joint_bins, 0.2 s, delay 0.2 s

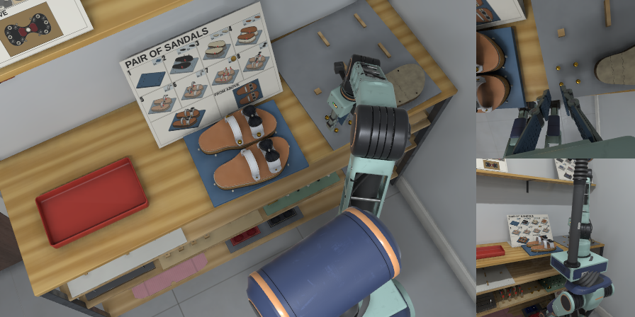R joints 35 19 1 116 7 44 -46, 398 -215 88, 7 7 -100, 13 -99 -6, 26. Torso joints 304. Base. Camera -124 277 1428, 38 -13 -92, -44 -90 -5

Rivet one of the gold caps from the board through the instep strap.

123 136 124 128 123 121 141 48 128 128 128 128
